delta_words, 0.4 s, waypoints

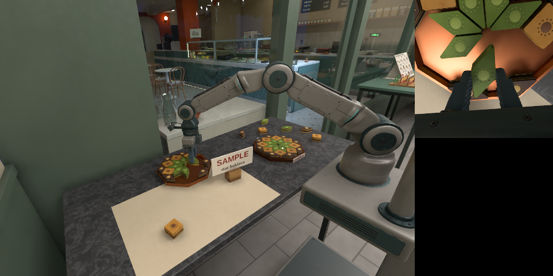R -92 477 776, 0 100 0, 19 0 98, 30. Base. Camera 1415, -3 44 90, 100 6 0

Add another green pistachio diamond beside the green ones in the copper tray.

R left 5 down 4 near 6 ccw 1 close 4 B500500500
